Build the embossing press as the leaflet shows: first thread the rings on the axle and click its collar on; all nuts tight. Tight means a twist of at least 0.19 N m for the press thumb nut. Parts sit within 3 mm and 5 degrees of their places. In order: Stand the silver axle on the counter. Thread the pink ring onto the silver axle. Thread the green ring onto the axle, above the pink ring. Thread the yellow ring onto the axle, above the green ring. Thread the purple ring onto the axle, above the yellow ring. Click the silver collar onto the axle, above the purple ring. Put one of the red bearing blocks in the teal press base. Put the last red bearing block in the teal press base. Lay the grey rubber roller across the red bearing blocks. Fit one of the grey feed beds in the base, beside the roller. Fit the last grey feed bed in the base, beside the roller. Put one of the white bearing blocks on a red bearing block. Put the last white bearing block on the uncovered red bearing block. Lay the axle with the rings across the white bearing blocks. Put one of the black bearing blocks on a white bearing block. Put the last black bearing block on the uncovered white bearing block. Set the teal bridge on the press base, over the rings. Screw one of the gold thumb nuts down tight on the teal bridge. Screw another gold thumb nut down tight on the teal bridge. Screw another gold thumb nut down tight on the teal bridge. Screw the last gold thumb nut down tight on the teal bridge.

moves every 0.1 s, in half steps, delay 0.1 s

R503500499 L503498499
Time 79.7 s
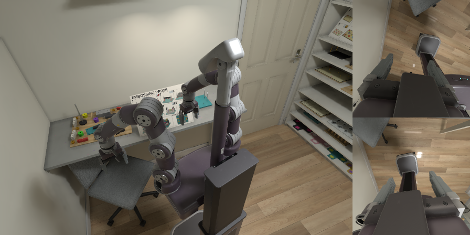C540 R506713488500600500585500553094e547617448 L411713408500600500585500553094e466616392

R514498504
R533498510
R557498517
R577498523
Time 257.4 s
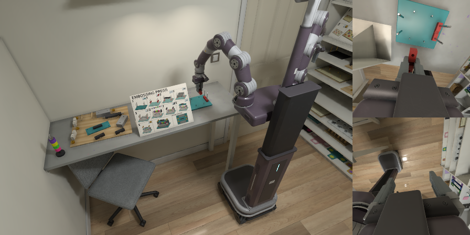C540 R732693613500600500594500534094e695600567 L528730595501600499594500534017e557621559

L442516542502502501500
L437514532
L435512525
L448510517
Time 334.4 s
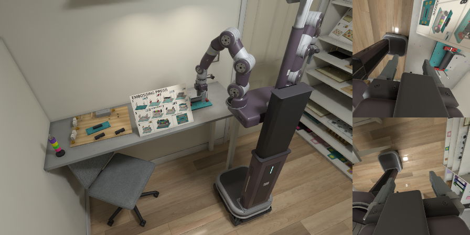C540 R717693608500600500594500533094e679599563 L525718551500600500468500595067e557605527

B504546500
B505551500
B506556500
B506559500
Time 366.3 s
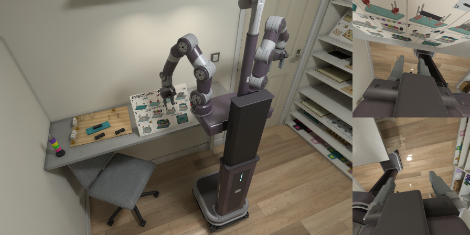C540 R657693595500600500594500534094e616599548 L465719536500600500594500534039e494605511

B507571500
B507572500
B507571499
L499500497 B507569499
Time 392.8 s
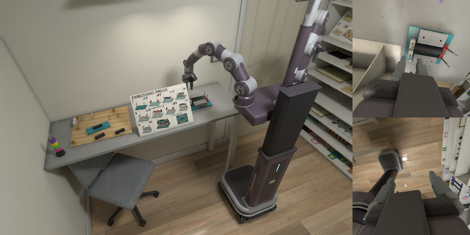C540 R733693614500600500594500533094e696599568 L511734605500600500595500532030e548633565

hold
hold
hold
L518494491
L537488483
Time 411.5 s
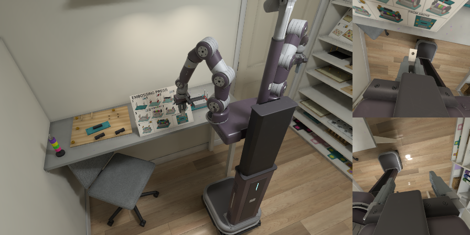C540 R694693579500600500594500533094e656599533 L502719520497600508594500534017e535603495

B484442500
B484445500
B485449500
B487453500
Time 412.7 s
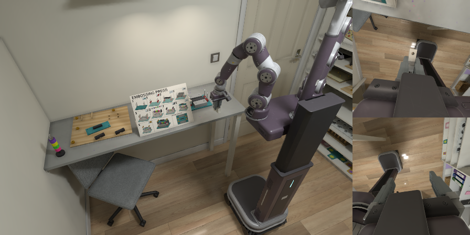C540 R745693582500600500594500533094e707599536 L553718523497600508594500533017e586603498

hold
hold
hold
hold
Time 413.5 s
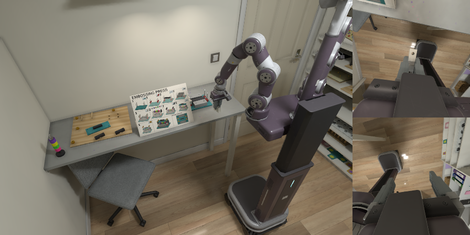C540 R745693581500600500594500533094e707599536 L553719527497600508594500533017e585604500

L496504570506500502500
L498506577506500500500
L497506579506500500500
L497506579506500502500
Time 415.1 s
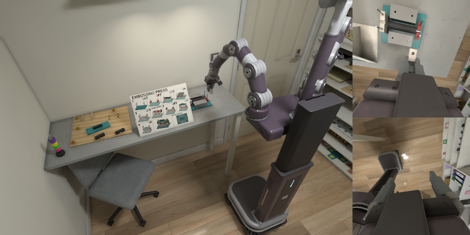C540 R744693582500600500594500533094e707599536 L549727596491596525594500533017e577623537

L490512577515500505500
L490512575513500504500
L492512571513500504500
L495508555511500504500
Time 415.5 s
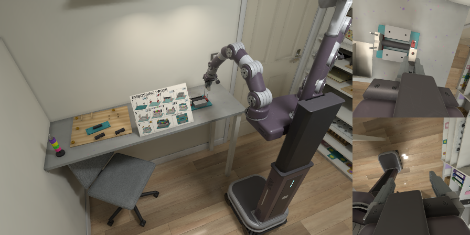C540 R744693582500600500594500533094e707599536 L547730613488593534594500533017e576632545

L495504534508500502500
L498508514
L499514502
L499518497
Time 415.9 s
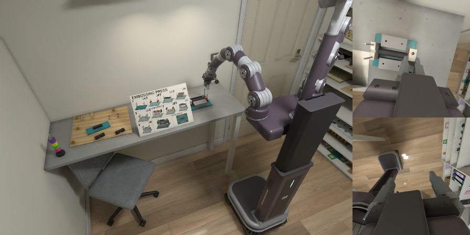C540 R745693582500600500594500533094e707599536 L546733617487592536594500533017e576636547

L499516497
L499512497
L499508497
L499504497
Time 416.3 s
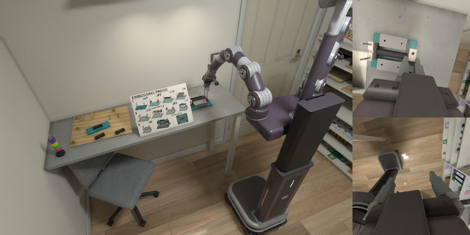C540 R744693582500600500594500533094e707599536 L546736618487592536594500533017e575638548

L499502497
L501500498
hold
hold
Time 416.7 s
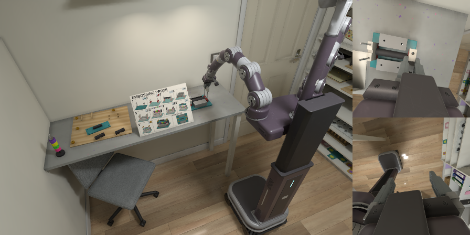C540 R744693582500600500594500533094e707599536 L546737618487592536594500533017e575638548

L499498497
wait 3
L499500497
L497504497500502500500
L499506497
L499506496
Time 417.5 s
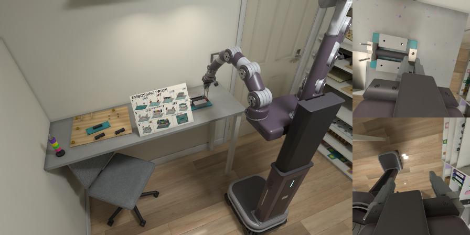C540 R744693582500600500594500533094e707599536 L546738618487592537595500533017e575639549

L499504496
L499502497
L501502498
L501502498
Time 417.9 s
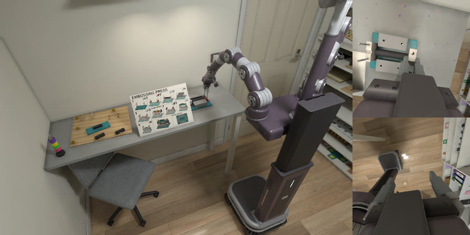C540 R745693582500600500594500533094e707599536 L546739618487592536595500533017e575640549

L501502498
L501502498
L499502497
L499502497
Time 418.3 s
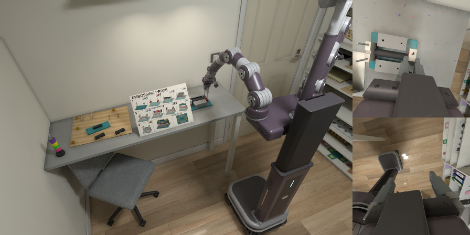C540 R744693582500600500594500533094e707599536 L546740618487592536595500533017e575640549

L499502497
L501502498
L501504498
L499508496
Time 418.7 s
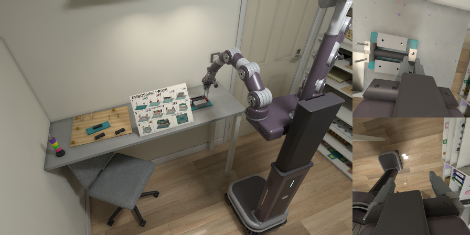C540 R744693582500600500594500533094e707599536 L546741618487592536595500533017e574641550

L499508496
L501508498
L501508498
L499508497
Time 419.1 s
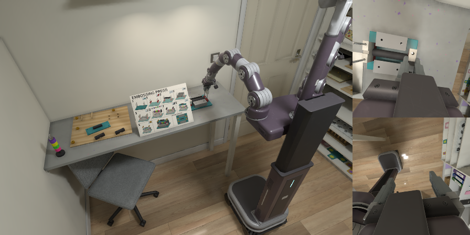C540 R744693582500600500594500533094e707599536 L546744618487592536595500533017e574643550

L499508497
L499508497
L501508498
L501508496
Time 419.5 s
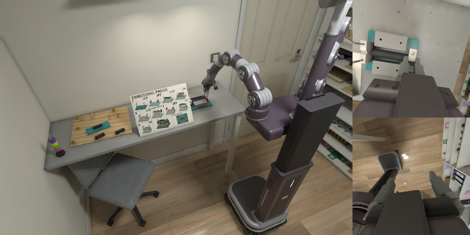C540 R744693582500600500594500533094e707599536 L546746618487592537595500533017e574644551

L501510496
L499510497
L499508497
L499506497
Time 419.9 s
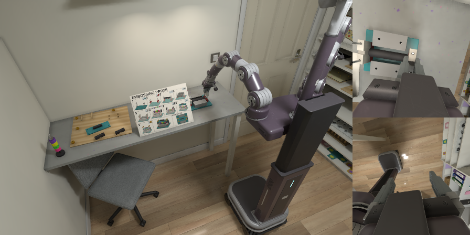C540 R744693582500600500594500533094e707599536 L546748618487592536595500533017e573646551

L501508498
L501510498
L501508498
L499508497502500501500
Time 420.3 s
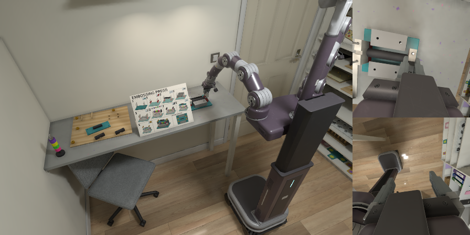C540 R744693582500600500594500533094e707599536 L546751618487592536595500533017e573648552

L499508497
L499508497
L499508497
L501508498
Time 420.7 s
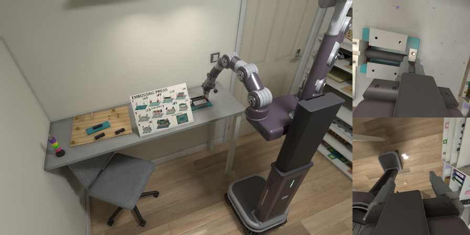C540 R744693582500600500594500533094e707599536 L546753618487592537595500533017e573649553

L501508496
L499508496
L499508497
L501508498
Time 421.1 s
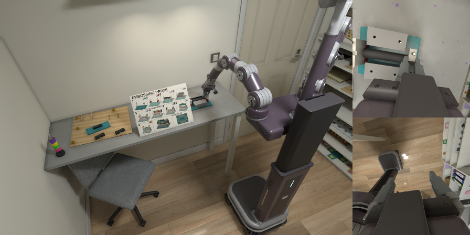C540 R744693582500600500594500533094e707599536 L546755618487592537595500533017e573651553

L501508498
L501508498
L499506497
hold
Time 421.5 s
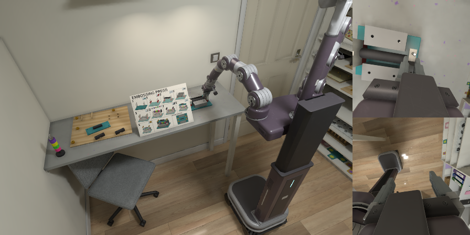C540 R744693582500600500594500533094e707599536 L546757618487592537595500533017e573653553

L499500497
L501502498
hold
L499498497
hold
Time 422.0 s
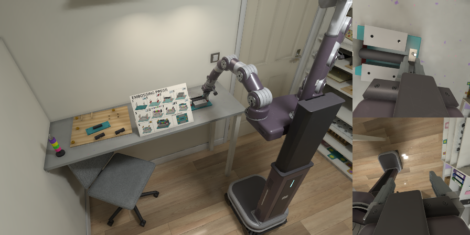C540 R745693582500600500594500533094e707599536 L546758618487592537595500533017e572653554

L501498498
hold
hold
hold
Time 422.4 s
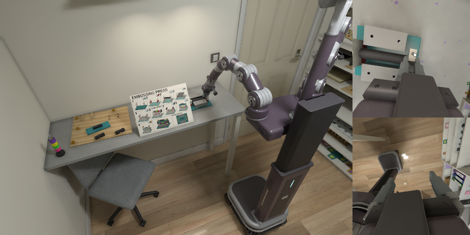C540 R744693582500600500594500533094e707599536 L546758618487592537595500533017e573653554

L499498497500500500514
L499498497500500500513
hold
hold
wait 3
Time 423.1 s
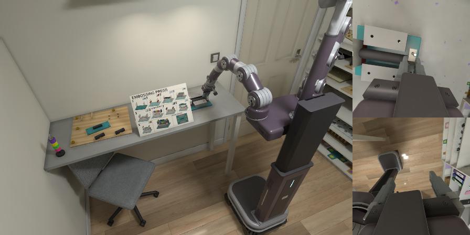C540 R744693582500600500594500533094e707599536 L546758618487592537595500533030e573653554

L501496496
L501492496
L499486497
L499480497
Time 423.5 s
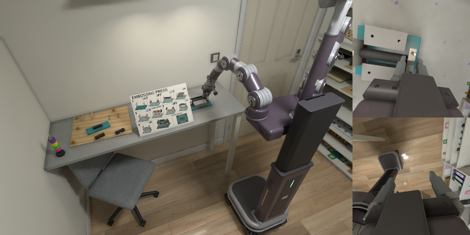C540 R744693582500600500594500533094e707599536 L546757618487592537595500533030e573652553

L501470498
L501458498
L499452497
L499450497
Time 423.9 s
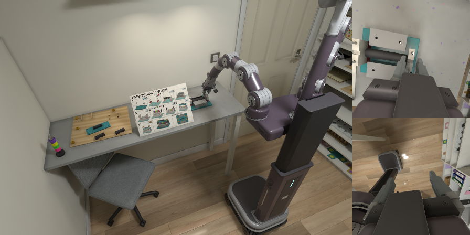C540 R744693582500600500594500533094e707599536 L546749618487592537595500533030e574646551

L501450498
L501450498
L499452497
L499452497
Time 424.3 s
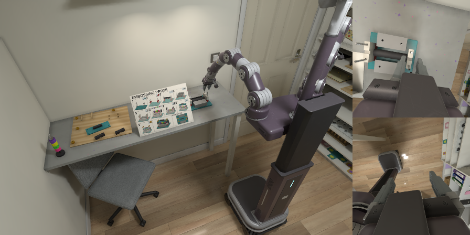C540 R744693582500600500594500533094e707599536 L546738618487592537595500533030e575638548

L499462497
hold
hold
hold
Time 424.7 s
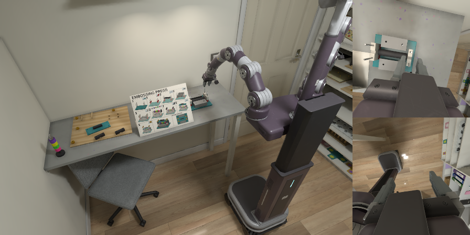C540 R745693582500600500594500533094e707599536 L546733617487592537595500533030e576636547

hold
L501494477499496497504
L502492454495492496500
L505488434493488496500
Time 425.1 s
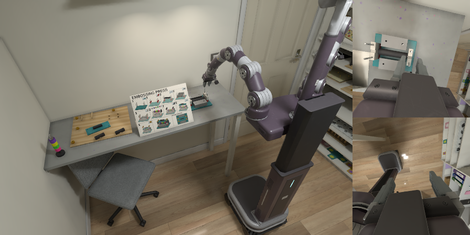C540 R744693582500600500594500533094e707599536 L546732615487593536594499535034e576633545

L505488420492486493503
L506486411492484493500
L506486411490484492503
L505486413490484492500
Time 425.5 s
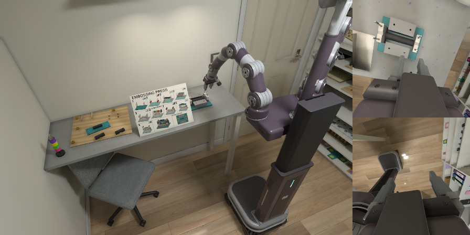C540 R745693582500600500594500533094e707599536 L547729598488595530589498545040e577624536

L505488413490484492500
L506486411490484492500
L506484410489484494505
L507486408489484494500
